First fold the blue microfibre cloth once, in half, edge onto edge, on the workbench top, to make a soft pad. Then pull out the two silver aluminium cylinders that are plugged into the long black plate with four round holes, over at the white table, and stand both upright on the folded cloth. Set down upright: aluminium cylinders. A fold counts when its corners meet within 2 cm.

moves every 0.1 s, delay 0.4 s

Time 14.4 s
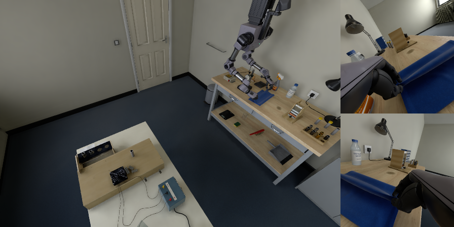C545 R754807626552584514564473429002t516539623i521557625m505555625r488542558l472540552e675734694 L813807670497595470448525582003t515462624i521443625m505445625r488458558l472460553e750733755

Rt499502499i500498499m500498499r500500501l500499501 L498504503t500497499i500502499m500501499r500500501l500501501
Rt499498500i500501499m500502499r500499504l500499504 Lt500501500i500498500m500497500r500501505l500502503
Rt499494501i500505500m500506500r500499506l500499505 Lt500505500i500496500m500494500r500502507l501502506
Rt499494501m500506500r500499506l500499505 Lt500506501i500495501m500494501r500501507
Rt499495501i500504501r500499504l500499504 Lt500505501
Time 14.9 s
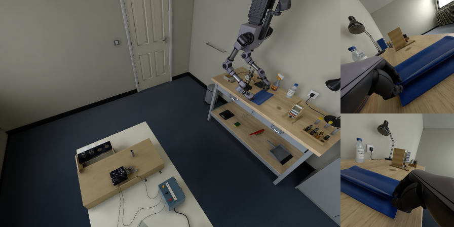C545 R750813630553584513564470429003t516539623i521557625m505555625r488542558l472540553e671733695 L810813674499594467449528581003t515462624i521443625m505445625r488458558l472460553e750732758

Rt500499500i500501500m500501500l500499502 Lt500502500i500499500m500499500l500500501
R500499500t500497500i500503500m500503500 L500499499501500500500t500504500i500497500m500497500l500500501
R501498499501500501500t500499500i500501500m500501500 L500498499502500501500t500501500i500499500m500499500
R502498498505500503500t500496500i500503500m500503500 L501498497504500504500t500503500i500497500m500497500
R504498497508500506500t500499500i500501500m500501500 L503498496508500506500t500500501i500500499m500499500
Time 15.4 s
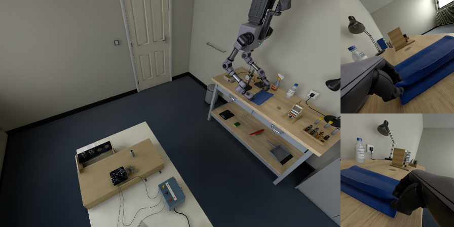C545 R750813630553584513564471429015t515532624i522562625m505562625r489540566l473538560e671733695 L810813674499594467449528581015t515468624i522438626m505438626r489460566l473463559e750732759

R504497496509500508500t500496500i500504500m500504500 L504498495510500507500t500503500i500497500m500496500
R503498495509500508500t500499500i500501500m500501500 L504498495510500507500t500500499i500499500m500499500
R502500496508500506500t500496500i500503500m500503500 L503500497508500506500t500503500i500496500m500497500
R501502498505500504500t500494500i501506500m500506500 L502502498505500504500t500506500i501494500m500495500
R498503503502500502500t500491500i501509500m500509500 L498504503t500510500i501491500m500491500
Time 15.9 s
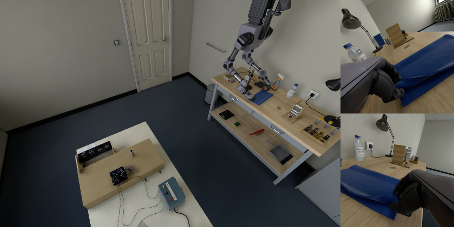C545 R751812629547586521566482427021t515529624i522565625m505565625r489540566l473538560e675734695 L810812673492597477447515584021t515471625i522436625m505435625r489460566l473463560e750733755

R495503508t500492500i501508500m500508500 L494503507t500509500i501492500m500492500
R491502512 L490502512501500500500
R488500515501500501500 L488501515
R487500517 L487500517501500501500
R487499518501499500500 L486499518501501501500
